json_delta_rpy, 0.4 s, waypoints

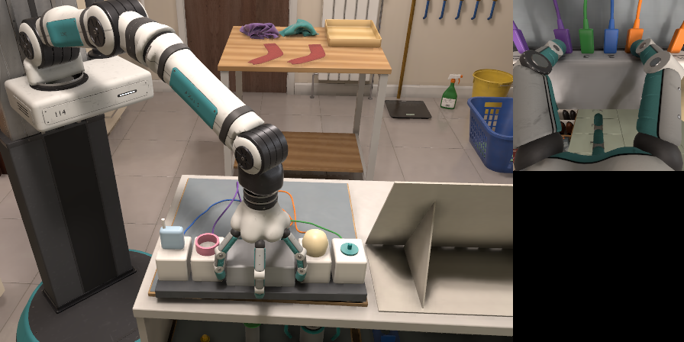R 787 50 921, -1 0 -100, 99 -13 -1, 134, tips 0 -81 147, 77 -25 147, 45 62 146, -40 54 147, -72 -24 147. Base. Camera 1299 -414 1560, -64 56 -53, 67 75 0

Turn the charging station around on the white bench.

{"arm": {"position": {"x": 0.2, "y": -0.2, "z": 0.0}, "rotation": {"roll": -0.4, "pitch": -0.6, "yaw": 0.3}, "grip": 0.82, "thumb": {"thumb_x": 0.0, "thumb_y": 0.4, "thumb_z": 0.2}, "index": {"index_x": -0.3, "index_y": 0.9, "index_z": 0.1}, "middle": {"middle_x": -1.0, "middle_y": -0.7, "middle_z": 0.3}, "ring": {"ring_x": 4.8, "ring_y": -6.4, "ring_z": 0.0}, "little": {"little_x": -0.2, "little_y": 0.1, "little_z": 0.0}}, "base": {"forward": 0.2, "left": -0.2, "turn_left": -0.1}}
